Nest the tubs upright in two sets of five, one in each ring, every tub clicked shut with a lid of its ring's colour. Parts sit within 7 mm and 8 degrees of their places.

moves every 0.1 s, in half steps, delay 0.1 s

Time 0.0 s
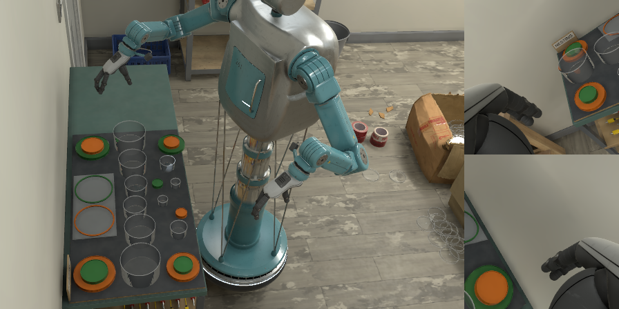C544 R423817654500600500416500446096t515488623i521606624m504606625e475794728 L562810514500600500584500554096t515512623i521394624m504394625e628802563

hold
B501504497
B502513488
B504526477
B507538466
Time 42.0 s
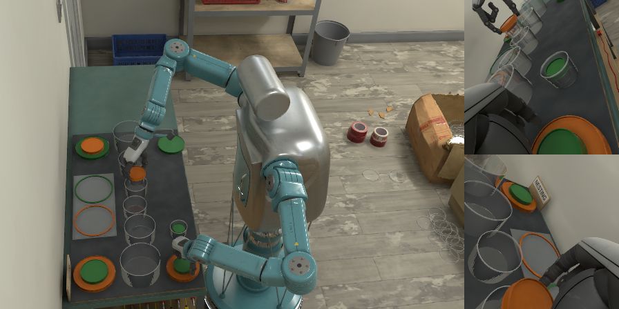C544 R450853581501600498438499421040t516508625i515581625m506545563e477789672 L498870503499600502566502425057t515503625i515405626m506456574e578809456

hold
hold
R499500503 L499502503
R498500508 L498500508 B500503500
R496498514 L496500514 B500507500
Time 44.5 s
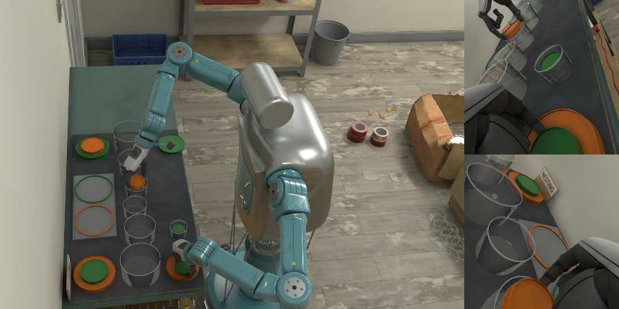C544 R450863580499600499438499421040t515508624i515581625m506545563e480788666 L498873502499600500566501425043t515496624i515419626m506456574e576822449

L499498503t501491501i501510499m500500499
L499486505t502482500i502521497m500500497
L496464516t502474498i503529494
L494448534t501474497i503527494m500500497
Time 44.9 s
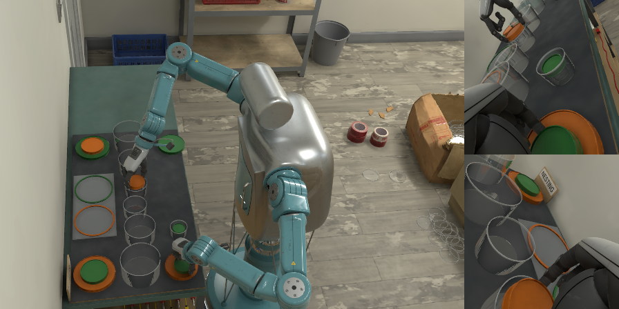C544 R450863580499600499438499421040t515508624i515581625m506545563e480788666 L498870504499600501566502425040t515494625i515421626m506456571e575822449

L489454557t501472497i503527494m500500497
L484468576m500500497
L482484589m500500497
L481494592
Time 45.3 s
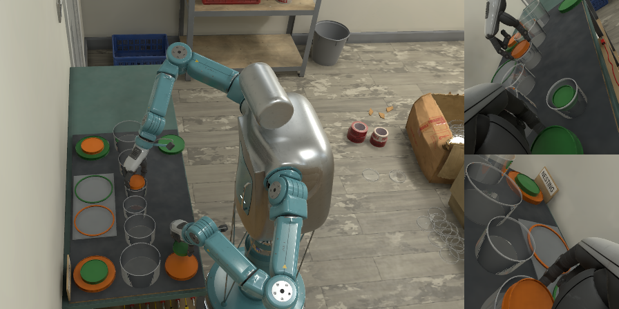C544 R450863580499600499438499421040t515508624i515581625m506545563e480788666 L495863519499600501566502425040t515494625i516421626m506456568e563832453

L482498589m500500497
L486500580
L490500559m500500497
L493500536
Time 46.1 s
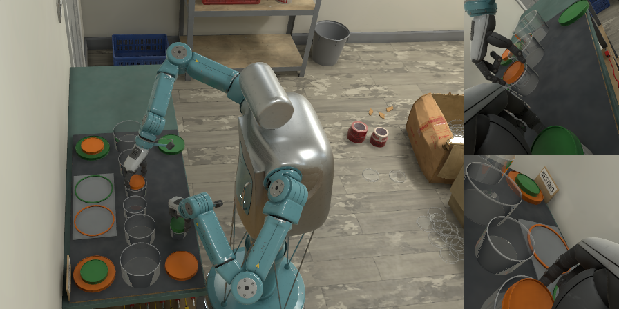C544 R450863580499600499438499421040t515508624i515581625m506545563e480788666 L492862537499600501566502425040t515494625i516421626m506455563e546843464

hold
hold
hold
L499502498
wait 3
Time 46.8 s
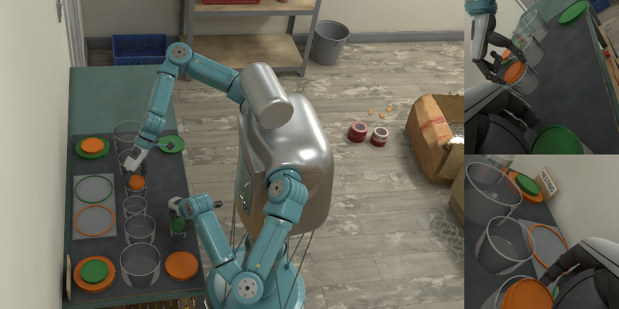C544 R450863580499600499438499421040t515508624i515581625m506545563e480788666 L492863537499600502566502425041t516494625i516421626m506455563e546843464

R500500500t501514499i501486498 L497504502
R500498500t500499500i500499500 L495510503497500499500
R500496500i500501500 L498512504
R500494500t500499500i500501500 L498512501
R500486500t500499500i500502500 L500512500
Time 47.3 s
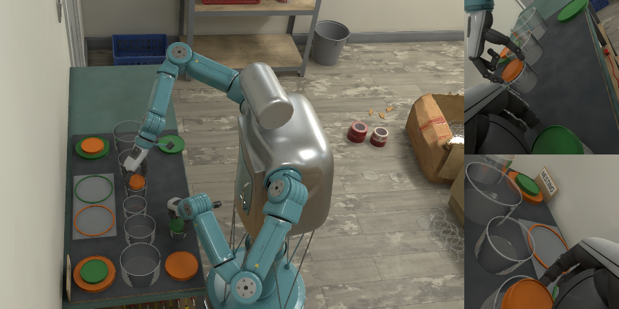C544 R450863581499600499438499421043t515506624i515582625m506545563e480788666 L491864537499600500566501425041t516494625i516421626m506455563e546844464

R499476503t500498500i500502500 L500512500
R497456518t500492500i500510500m500499504 L500514500
R493440536502500499500t500493500i500511500m500498507 L500516500
R489432562t500497500i500508500m500499509 L500516500
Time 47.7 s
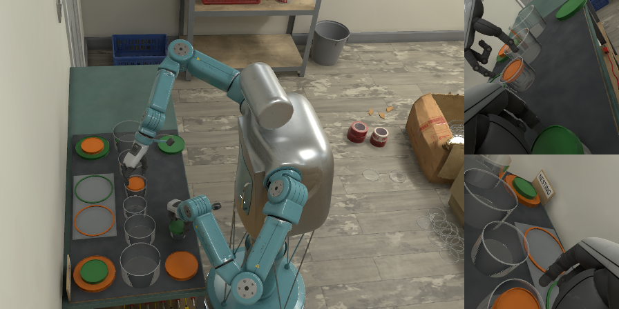C544 R449856583499600499438499421051t515500625i515590626m506544565e483783670 L491867537499600500566501425041t516494625i516421626m506455563e547845464

R486432580 L500514500
R484446588m500501504 L500512500
R484464583502500499500m500501502 L500512500
R487482561m500500502e532494539
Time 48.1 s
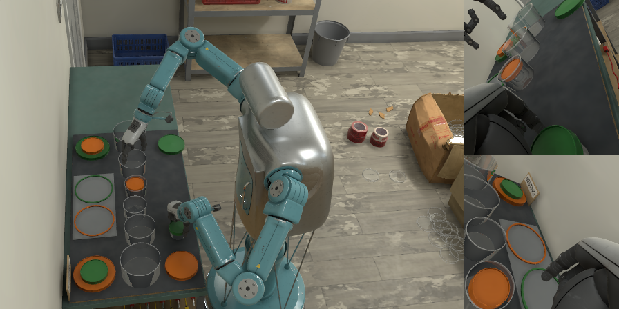C544 R447843600499600499438499421055t515499624i515595626m506543573e493780684 L491868537499600500566501425041t516494625i516421626m506455563e547845465

R490494538e519494521
R494500517502500499500e508500509
hold
hold
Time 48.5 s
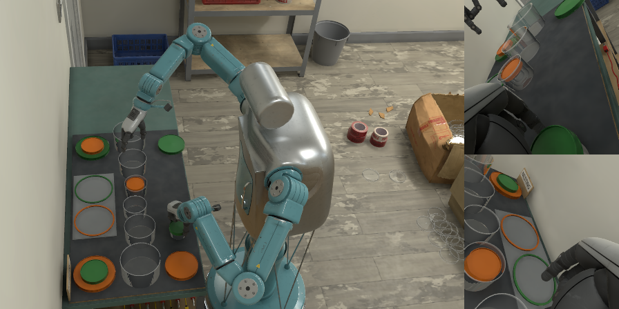C544 R446842607500600500438500421055t515499624i515595626m506543574e496780687 L491868537499600500566501425041t516494625i516422625m506455563e547845465

hold
hold
R498500501
R495498507500502500500
R489494518501504502500
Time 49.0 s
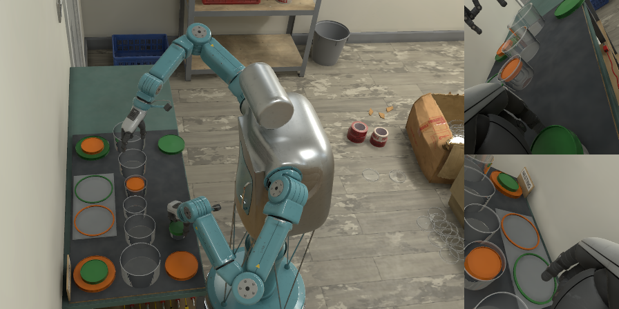C544 R445842607500600500438500421055t515499624i515595626m506543574e496780688 L491868537499600500566501425041t516494625i516422625m506455563e547845465

R483490531505506504500
R477486544506510506500e520492519
R471482558507514508500e525486520
R469478571507516508500e533484525
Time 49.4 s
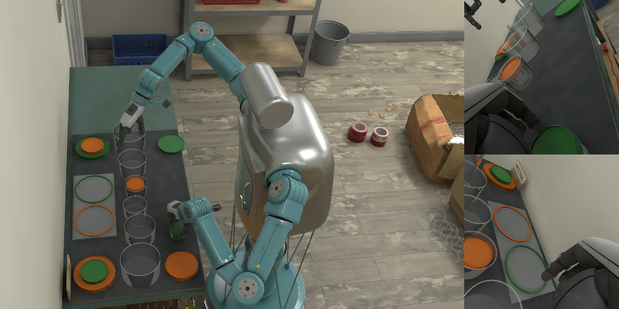C544 R442839615497600503434500425055t515499624i515595626m506543574e500778691 L491868537499600500566501425041t516494625i516422625m506455563e547845465

R467474584507518508500e538488529
R469472594507520508500e542494533
R472470604506522510500e547500537
R478472610505524509500e550506538
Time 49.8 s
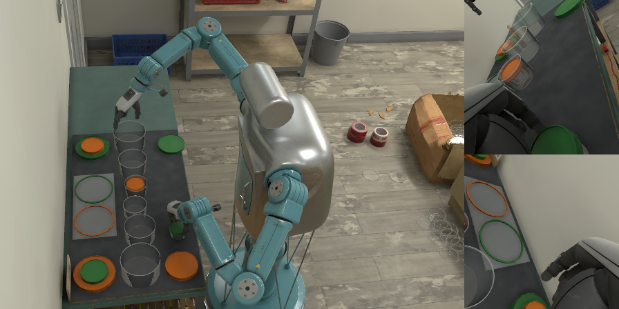C544 R435834633491599508424499435055t515499624i515595626m506543574e508777698 L491868537499600500566501425041t516494625i516422625m506455563e547845465

R483474614504524507500e549512536
R488480615503524505500e551516535
R494488614500524504500e551526535
R503496609498524501500e547536533
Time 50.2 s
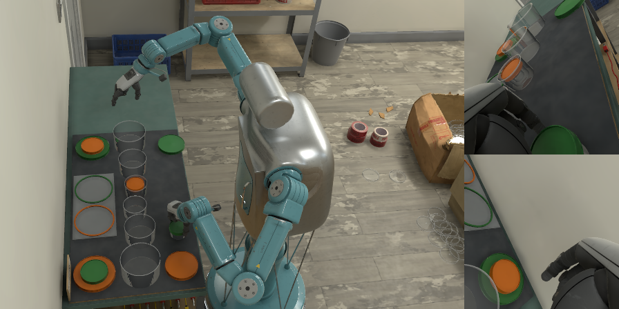C544 R432829657488599512414496449055t515499624i515595626m506543574e520781706 L491868537499600500566501425041t516494625i516422625m506455563e547845465

R507506600495522499500e540546530
R508516586492518498500e536550526
R509526568491514496500e528556521
R508534551490510494500e517562513
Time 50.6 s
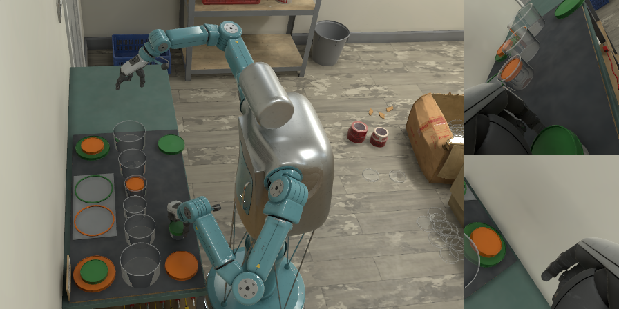C544 R434830677490599508408494462055t515499624i515595626m506543574e527792712 L491868537499600500566501425041t516494625i516422625m506455563e548845465

R505540532490506494500e506564506
R501544513489502493500e497562502 Le506502499
R494544494489498493500e485562495
R489540474489492493500e475558489
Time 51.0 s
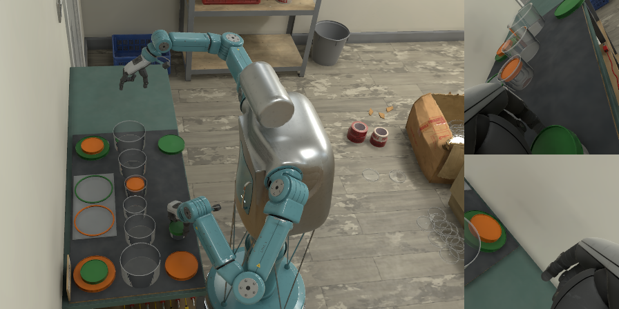C544 R435839683494600499406495466055t515499624i515595626m506543574e527806712 L491868537499600500566501425041t516494625i516422625m506455563e548844465

R486538460492488493500e468554484
R481530447493484495500e459550477 Lt501472497i502526494
R477522437494482497500e455538475
R476514431496480498500e451528471
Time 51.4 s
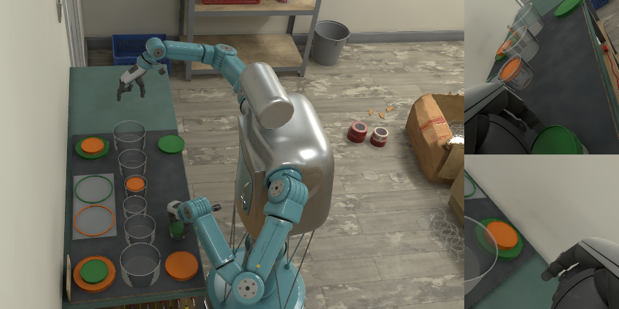C544 R432846673499600492410496457055t515499624i515595626m506543574e519816708 L491868537499600500566501425041t515494625i515422625m506455563e547845465

R478506430499478498500e450522469
R479500427502478499500e449514467
R481494430503478501500e451506468
R483490434503480501500e454498469
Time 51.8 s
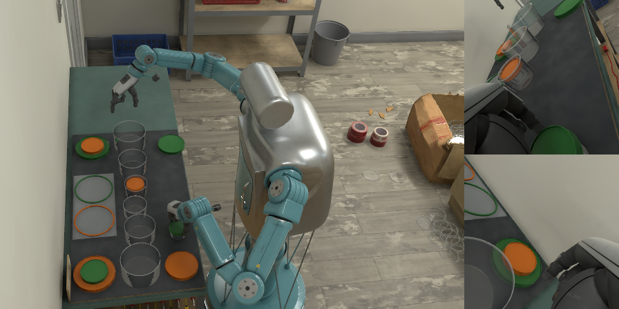C544 R428847658502600492418497443055t515499624i515595626m506543574e508819701 L491868537499600500566501425041t515494625i515422625m506455563e547845465

R484488440505482501500e460496470
R486486448506484503500e463494473
R490486455506484503500e470492476
R492488463505486501500e475492480
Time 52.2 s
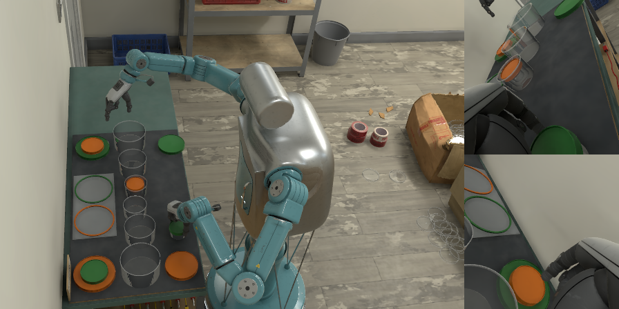C544 R425844647501600497426499433055t515499624i515595626m506543574e501818695 L491868537499600500566501425041t515494625i515422625m506455563e547845465

R492490470504490502500e478492482
R494492478503494501500e486494487
R497494488503496501500e492494493
R499498494
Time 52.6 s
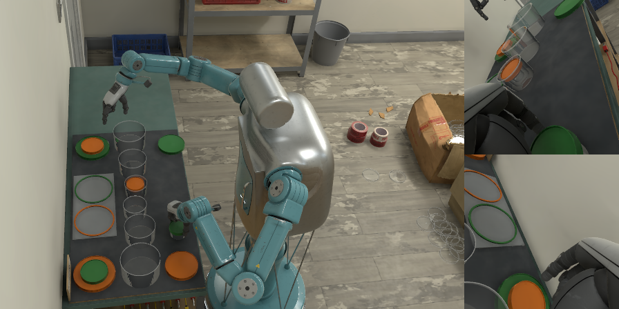C544 R424842641500600500430500428055t515499624i515595626m506543574e497817693 L491868537499600500566501425041t515494625i515422625m506455563e547845465

hold
hold
hold
R486512496t500495500i500504500 L501502497
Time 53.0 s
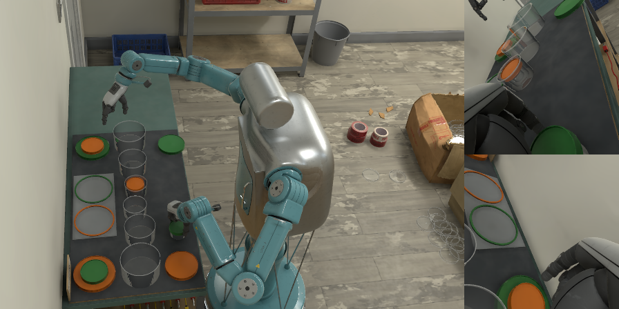C544 R424842641500600500431500428055t515499624i515595626m506543574e497817693 L491868537499600500566501425041t515494625i515422625m506455563e547845465

R472526491t500490499i500509499 L497488499
R446546483498500501500t500490498i500510498 L485466506500498500500t500472496
R429562477 L470444515501494502500
R420572474 L450434525500490500500
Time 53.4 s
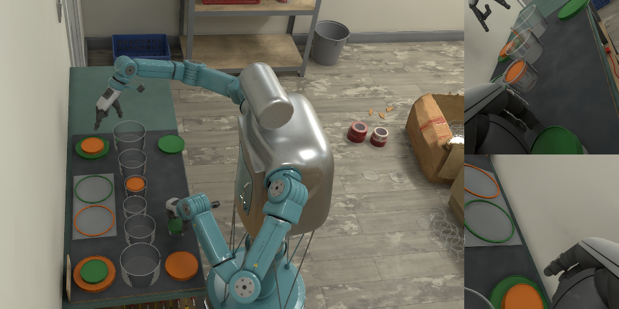C544 R414850638500600499431499428070t515489623i515605624m506543574e491820685 L488862539499600500567501426041t514494624i515422625m506455563e542843466

R424574477 L431434533500488500500
R444574484t500499500 L420440537500486500500
R467570491 L416452539500484500500
R486554496499502503500 L416474542501484502500t502473497
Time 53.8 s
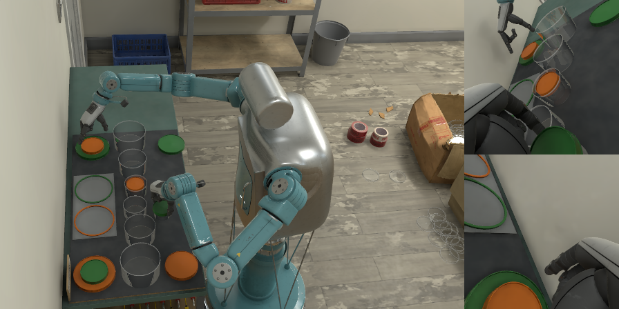C544 R402865634500600499431500428072t515488623i515606624m506543574e485824672 L472850546500600500574500433041t514494624i515422625m506455563e523838477

R495536499 L416494542499484503500i503525495
R499518498 L422514536499484503500
R500506500 L428526532501486502500
L447526524501490502500t501474498
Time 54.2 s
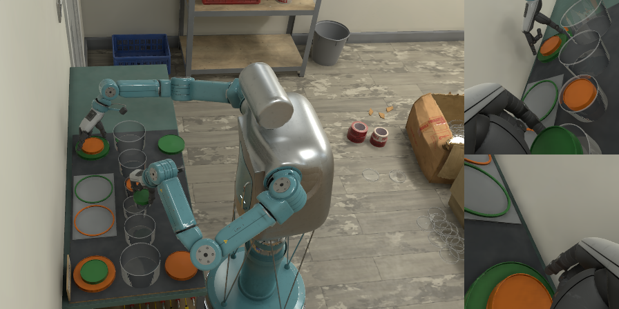C544 R401870634499600499431499428072t515487623i515606624m506543574e485826671 L456851554500600500581500442041t514494624i515421626m506455563e514836489

L468518516499494503500
L485510506499496503500
Lt502473497i502526494
hold
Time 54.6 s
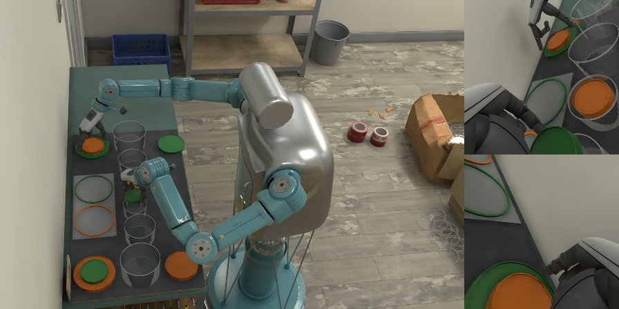C544 R401870634499600499430498428072t515487623i515606624m506543574e485826672 L452853556499600499583501444041t514494624i515422625m506455563e513837492

L500502500
hold
L500506500
L501512502502500499500
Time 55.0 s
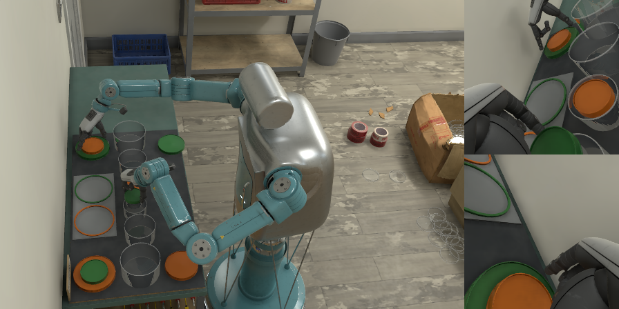C544 R401870634499600499430498428072t515487623i515606624m506543574e485826672 L451854556498600500583501444041t514494624i514422625m506455563e513837492

L501526502503500498500
L500540500
L500542500
L500532500
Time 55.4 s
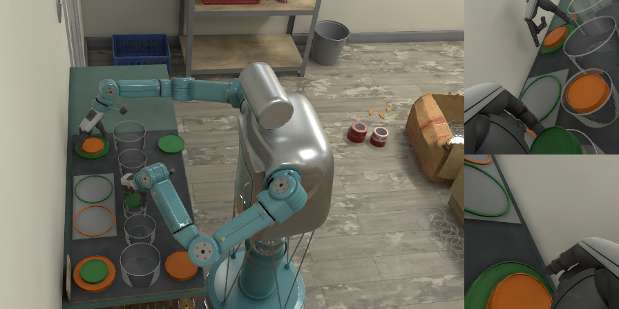C544 R401870634499600499430498428072t515487623i515606624m506543574e485826672 L452861557499600501583501444041t514494624i514422625m506455563e515841492

L500520500
hold
hold
hold
R501514497t500511502i500495502 Lt501486500i502513499
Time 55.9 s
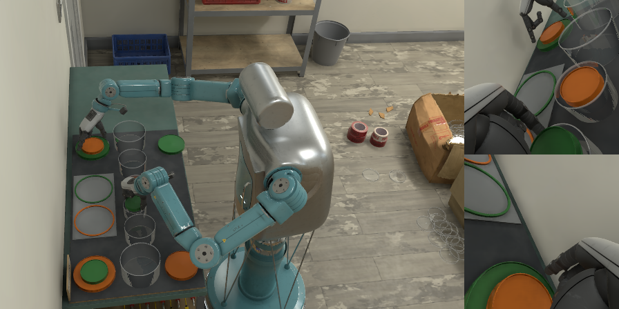C544 R401870634499600499430498428072t515487623i515606624m506543574e485826672 L452863557499600501583501444041t514494624i514422625m506455563e516842492

R500526496t500517502i500489502 Lt499500500i500501500
R501524497i500489501 L500498500t500501500i500499500
Rt500505500i500489500 L499496498t500501500i500499500
Rt500504500i500496501 L497488490t500501500i500498500
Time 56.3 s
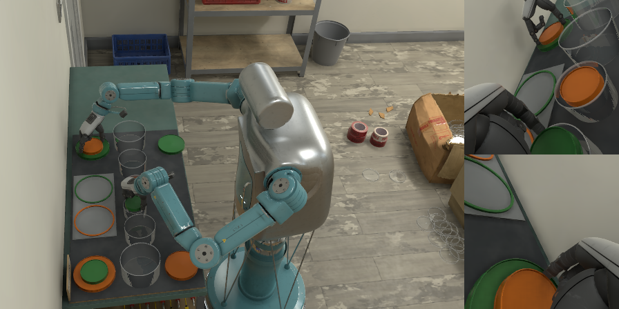C544 R401874633499600499430498428056t515500624i515597625m506543574e485828671 L452863557499600501583501444044t514496624i514420626m506455563e516842492

Rt501515501i501486503m500500497 L491478477t500502500i500498500
Rt501527500i501476502 L483462454t501508500i500488500m500501504
Rt501529500i501473501m500500497 L478452434t501512500i500484500m500502507
R500492500t501530499i501472500m500500497 L473458421t501512499i501482499m500502507
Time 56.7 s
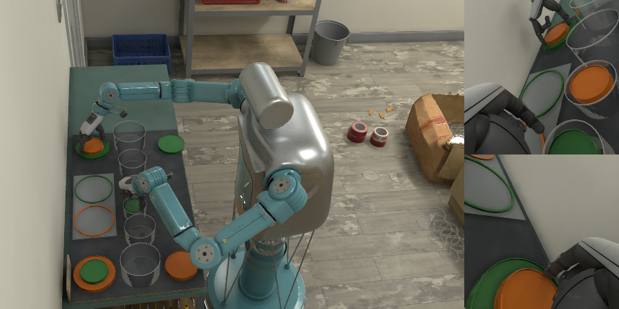C544 R401874633499600499430498428054t515500624i515596626m506543572e485828671 L449857550499600501583501444053t514502624i514411626m506456565e516837487

R502478496m500500497 L472474415t500508499i501486498m500500506
R514454485500498500500m500500497 L470488411m500499504
R529438470m500500497e505478525 L471496410m500499503
R545438451500498500500 L471500410
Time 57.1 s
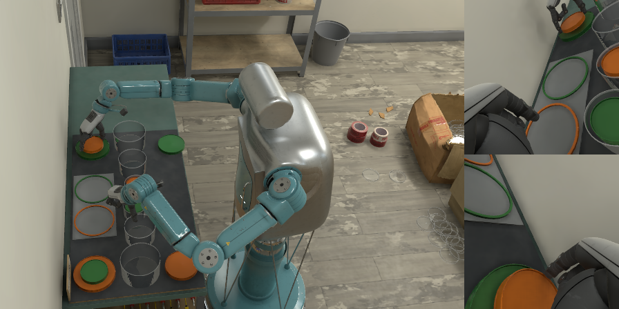C544 R403867631499600499431498428054t515501625i515595626m506543568e486825674 L443852532499600501583501444071t515512623i515396624m506457573e518833481

R560450435500496500500m500500497 L471502410m500500501
R569472428 L470508411
R571488427499496498500 L470518411498500501500
R570498425499496498500m500501498 L470536411
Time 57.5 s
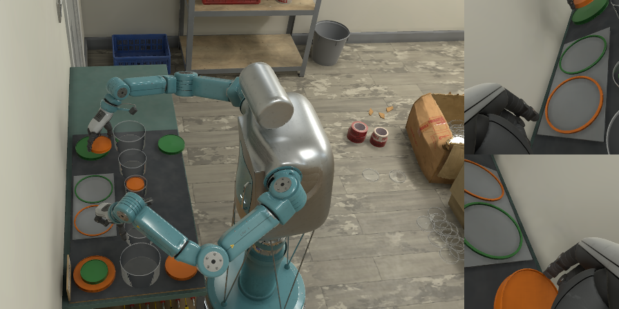C544 R416858618499600499432499426054t515501625i515595626m506543565e488825678 L437853513499600501583501444071t515512623i515396624m506457574e519830477

R570500425499496498500 L471554413
R570500425499496498500 L476564422
R570500425500496500500 L478562434
R570500425500496500500 L485548458
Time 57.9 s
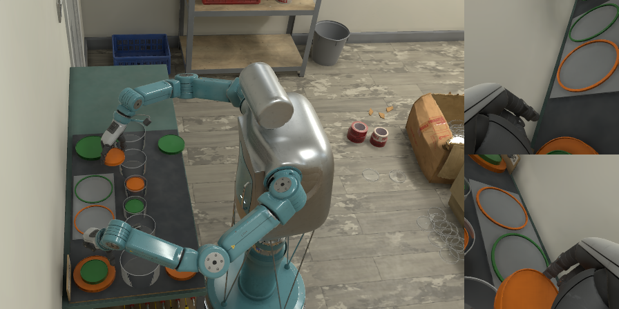C544 R430858602499600499434499425054t515501625i515595626m506544563e488828676 L431864496499600501583501444071t515512623i515396624m506457574e519831478

R570502425499496498500 L491530477
R567500429499496498500 L497516490
R561500434499496498500e488506468
R547502450 L500500500
